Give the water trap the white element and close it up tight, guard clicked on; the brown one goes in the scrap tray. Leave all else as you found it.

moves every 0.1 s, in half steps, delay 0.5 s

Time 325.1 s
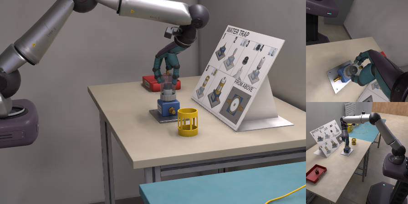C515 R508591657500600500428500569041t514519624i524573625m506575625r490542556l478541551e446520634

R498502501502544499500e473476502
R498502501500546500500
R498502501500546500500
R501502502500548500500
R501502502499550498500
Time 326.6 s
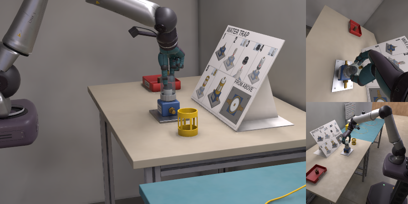C515 R508591657499600500523500597041t516518624i524574625m506575625r490542556l478541551e426504633

R499502498499550498500e465488520
R499502498499548498500
R499502498500548500500
R499502498500546500500
R499502498500544500500
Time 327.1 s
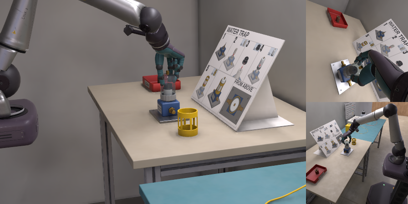C515 R508591657499600500560500580041t515519624i524573625m506575625r490542556l478541551e417499634

R499502498500540500500
R499502498500540500500
R499502498500538500500
R499502498497536499500
R499502498497532499500
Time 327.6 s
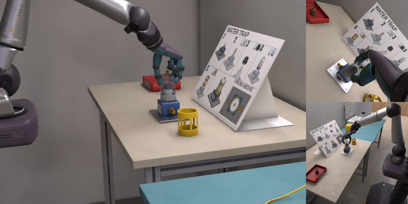C515 R508591657500600500585500553041t515519624i524574625m506575625r490542556l478541551e410497638

R499502498498530501500
R499502498500526500500
R499502498500524500500
hold
hold
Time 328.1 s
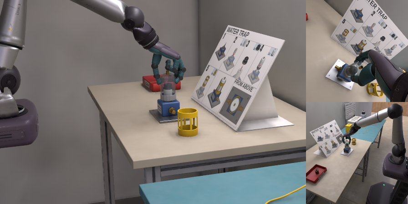C515 R508591658500600500597500526041t515519624i524574625m506575625r490542556l478541551e405497644

R499502496500502500500
hold
hold
R499502496498512501500
R499502496498526501500
